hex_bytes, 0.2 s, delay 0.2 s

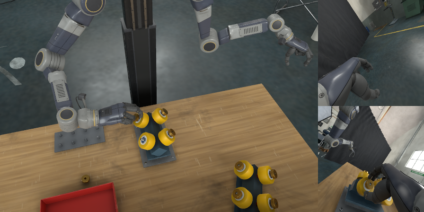R -94 747 582, 68 71 18, 71 -70 8, 38, tips 15 20 125, 23 73 125, 6 73 126, -10 40 66, -21 39 59. L 665 789 945, 20 97 -14, -94 23 26, 62, tips 15 -8 124, 24 -85 125, 6 -85 125, -10 -40 67, -21 -39 59. Base. Camera 870, 0 76 65, 100 0 0

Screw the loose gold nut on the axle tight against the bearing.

800800800800800800AB880284C8008007CD8008007B37FF8008008008008008008008008008008008005AC800800800800800800800800800800800800800800800800800800
